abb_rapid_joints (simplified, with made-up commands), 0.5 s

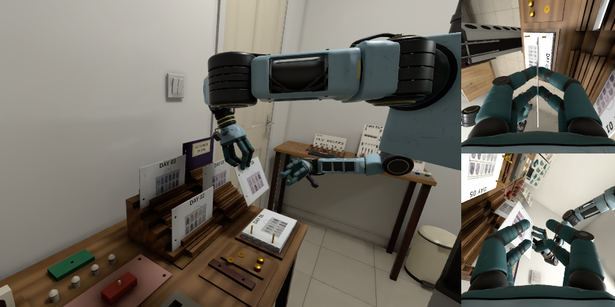R joints 20 10 -36 65 117 -80 -138, 388 69 173, -28 96 7, -51 -21 83, 23, tips 19 -20 131, 19 20 131, -19 20 131, -19 -20 131. L joints 79 53 -91 84 -71 96 57, 428 254 218, -45 -22 -87, 79 37 -50, 0, tips 18 4 129, 19 -6 130, -19 -6 130, -19 5 130. Torso joints 812. Base. Camera -101 684 454, 78 -56 -28, -56 -83 8
T_ROB_R: MoveAbsJ [20.4,10.3,-36.4,64.7,117.4,-80.1,-137.9], v10, fine, tool0;
T_ROB_R: g_MoveTo 23.2;
T_ROB_R: Set_thumb [18.8,-19.7,131.1];
T_ROB_R: Set_index [18.6,19.7,131.3];
T_ROB_R: Set_middle [-18.6,19.9,130.9];
T_ROB_R: Set_ring [-18.6,-19.7,131.0];
T_ROB_L: MoveAbsJ [79.2,52.6,-90.6,84.3,-70.7,96.4,56.7], v10, fine, tool0;
T_ROB_L: g_MoveTo 0.0;
T_ROB_L: Set_thumb [18.1,4.4,129.4];
T_ROB_L: Set_index [18.6,-6.4,130.4];
T_ROB_L: Set_middle [-18.6,-6.0,130.1];
T_ROB_L: Set_ring [-18.6,5.0,129.7];
Set_torso [812.4];
Set_base [0.0,0.0,0.0];

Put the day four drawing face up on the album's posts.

T_ROB_R: MoveAbsJ [20.5,9.9,-36.0,64.2,118.1,-81.2,-139.1], v10, fine, tool0;
T_ROB_R: Set_index [18.6,19.8,131.2];
T_ROB_R: Set_middle [-18.6,20.0,130.8];
T_ROB_R: Set_ring [-18.6,-19.8,130.9];
T_ROB_L: MoveAbsJ [73.1,49.1,-92.8,76.9,-54.5,105.7,53.5], v150, fine, tool0;
T_ROB_L: g_MoveTo 0.1;
T_ROB_L: Set_thumb [18.6,-22.9,109.6];
T_ROB_L: Set_index [18.6,34.8,92.7];
T_ROB_L: Set_middle [-18.6,34.7,92.6];
T_ROB_L: Set_ring [-18.6,-33.5,94.4];
